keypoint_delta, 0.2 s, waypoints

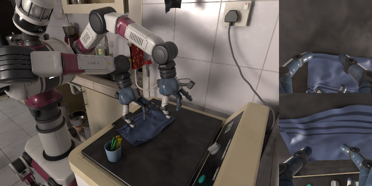R -16 425 588, 31 91 -27, 65 0 76, 52, tips 0 -35 146, 23 101 130, 0 35 148, -23 101 131. L 123 388 590, 16 98 -11, -65 2 -76, 47, tips 0 33 145, 23 -103 129, 0 -32 147, -23 -101 131. Camera 459, -1 46 89, 100 3 0

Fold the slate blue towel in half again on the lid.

R507490526502500505496500498t500501500i500501499m500497498r500502498 L460518481490501503491503503t500500500i500500500m500501500r500498498
